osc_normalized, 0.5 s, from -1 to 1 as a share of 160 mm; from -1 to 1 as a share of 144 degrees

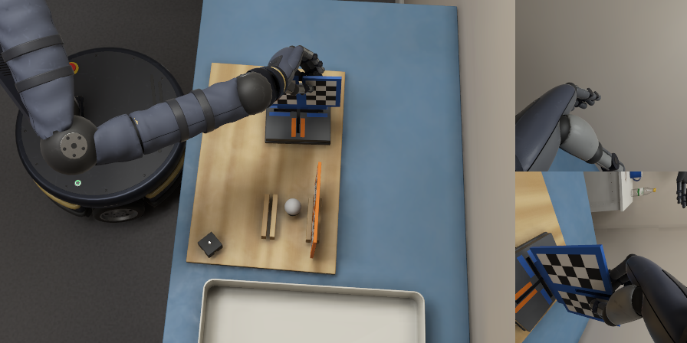R 545 -338 155, 66 -7 -75, 5 100 -5, 2, tips 15 36 124, 21 54 125, 4 52 125, -12 50 122, -28 50 109. L 554 89 354, 47 -88 11, -88 -47 3, 96, tips 15 12 123, 21 -106 124, 4 -106 125, -13 -107 122, -28 -104 102. Camera 369 -984 1375, 4 36 -93, 99 -15 -2

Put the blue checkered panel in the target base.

[-0.001, 0.006, -0.015, -0.001, 0.003, 0.001, 1.00, 0.000, 0.000, 0.000, 0.000, 0.000, 0.000, 0.000, 0.000, 0.000, 0.000, 0.000, 0.000, 0.000, 0.000, 0.000, 0.000, -0.001, 0.000, 0.000, 0.000, 0.000, -1.00, 0.000, 0.000, 0.000, 0.000, 0.000, 0.000, 0.000, 0.000, 0.000, 0.000, 0.000, 0.000, 0.000, 0.000, 0.000]
